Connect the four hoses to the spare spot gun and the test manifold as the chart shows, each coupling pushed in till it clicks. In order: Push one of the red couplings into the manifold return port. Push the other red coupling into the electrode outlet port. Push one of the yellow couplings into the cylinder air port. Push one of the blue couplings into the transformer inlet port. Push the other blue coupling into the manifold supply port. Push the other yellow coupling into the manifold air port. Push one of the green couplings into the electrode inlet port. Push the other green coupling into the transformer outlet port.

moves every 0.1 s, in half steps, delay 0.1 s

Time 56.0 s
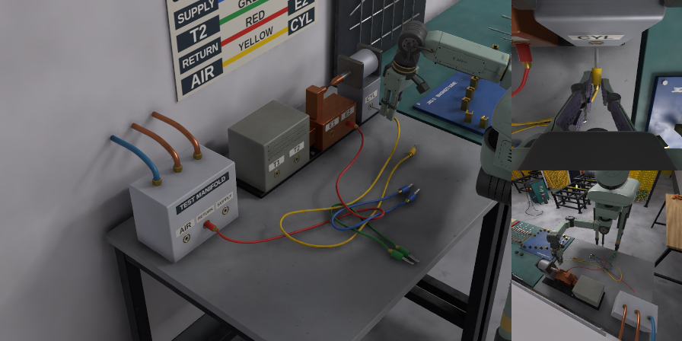C537 R585796709485598513568500574015e674758664

R489498511
R485500515502500502500
R480500518
R478502520502500502500
R476502522
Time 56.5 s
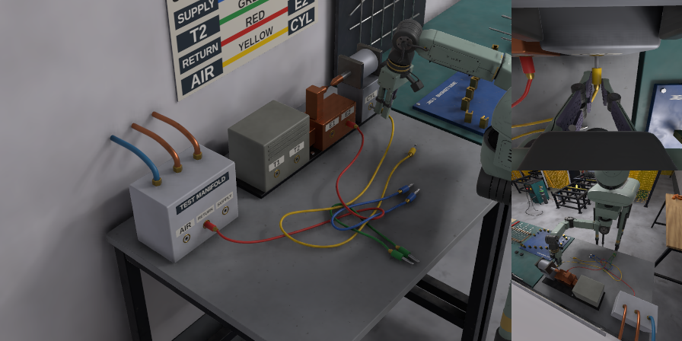C537 R582796712484598514568500574015e671757665

R478502520504500504500
R476502522
R482502518
hold
R493500507
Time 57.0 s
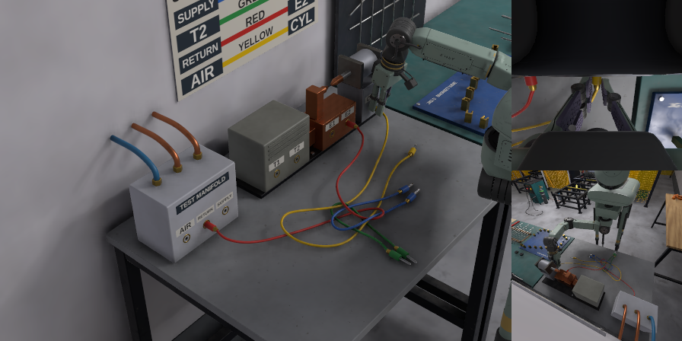C537 R578796715484598514568500574015e667757667

R496500502502500502500
R500500500500500500500
R500500498
hold
hold
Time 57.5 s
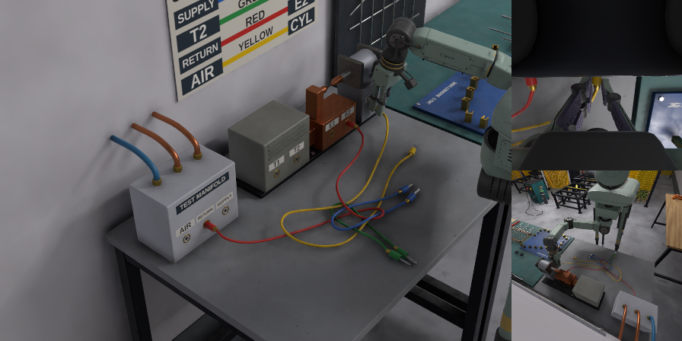C537 R578796715485598514568500573015e667757667

R500500498500498500515
hold
hold
hold
hold
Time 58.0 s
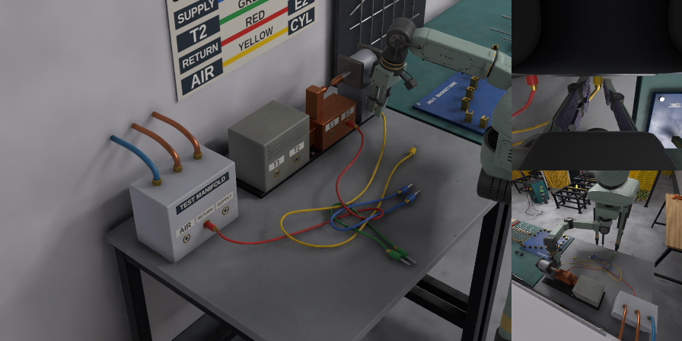C537 R578796714484598514567500574026e667757667

hold
R504488498498502500500
R509468493
R517454486500512500500
R524452478500526498500
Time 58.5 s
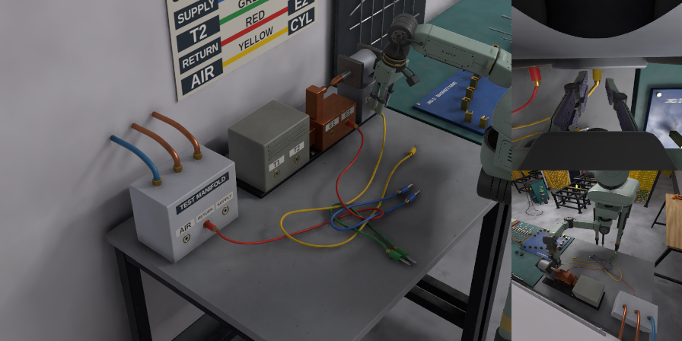C537 R580792714485598514569501573030e667755667

R530460473498536498500
R531468469498540498500
R527478467498542498500
R517484462498542498500
R508490459498540498500
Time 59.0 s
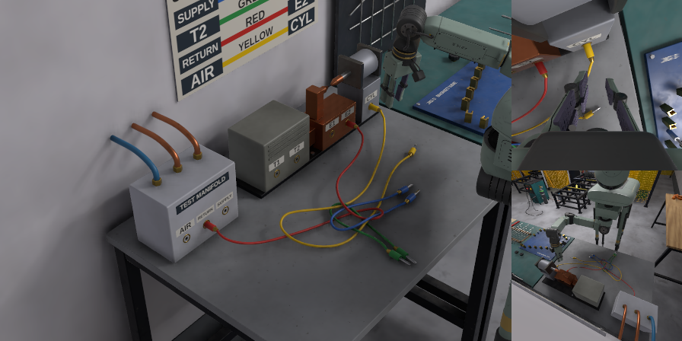C537 R587783705492598517591500542030e673747663

R498492456498540498500
R492494455496540500500e497456490
R486498453496540500500e491450491
R484500455496540500500
R480500454498540500500
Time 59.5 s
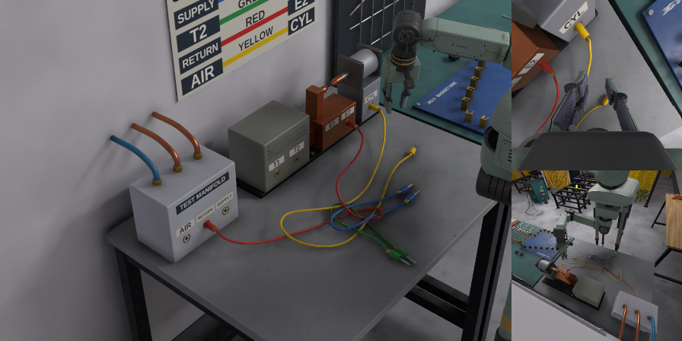C537 R586782694498598517599500511030e673739661

R482500453498538500500
R481500452498536500500
R485500463498526500500
R492500483498512500500
hold
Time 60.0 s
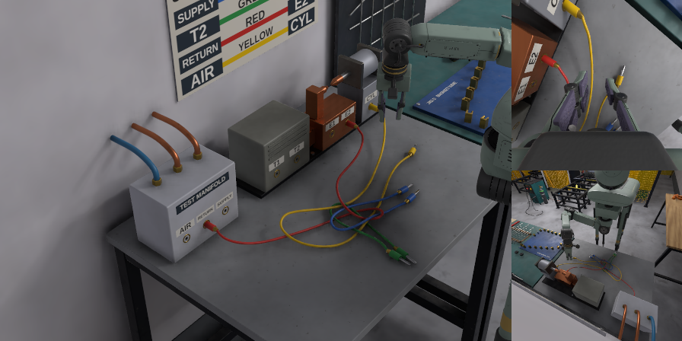C537 R581782683503599516598500482030e669734661

hold
R500500500
B498503500
B493509500
B486519500
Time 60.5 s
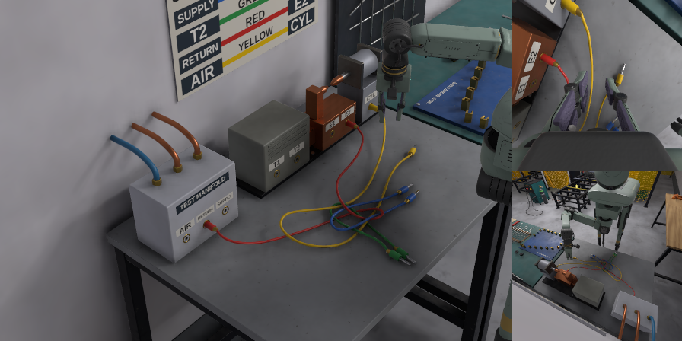C537 R581782683503599515598500482030e668734661

B480527500
B475533500
B474535501
B474535501
B478530500
